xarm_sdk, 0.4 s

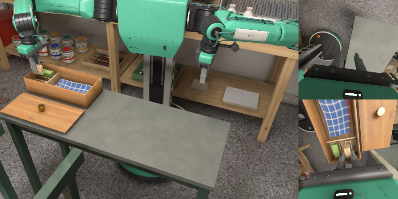R 425 -452 127, 0 1 -100, 99 -14 0, 17. L 399 280 185, 1 0 -100, 99 -14 1, 41. Base. Camera 1366 280 831, -76 -17 -63, -24 97 2
right.set_servo_cartesian([425.2, -452.3, 126.6, -179.9, -0.5, 82.1])
right.set_gripper_position(131)
left.set_servo_cartesian([399.2, 280.2, 184.9, 179.6, -0.1, 82.2])
left.set_gripper_position(318)
base.move(0.0, 0.0, 0.0)

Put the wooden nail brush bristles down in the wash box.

right.set_servo_cartesian([426.7, -458.8, 88.5, -180.0, -0.1, 82.1])
right.set_gripper_position(63)
left.set_servo_cartesian([399.8, 280.6, 184.5, 179.6, 0.0, 82.2])
base.move(0.0, 0.1, 0.0)
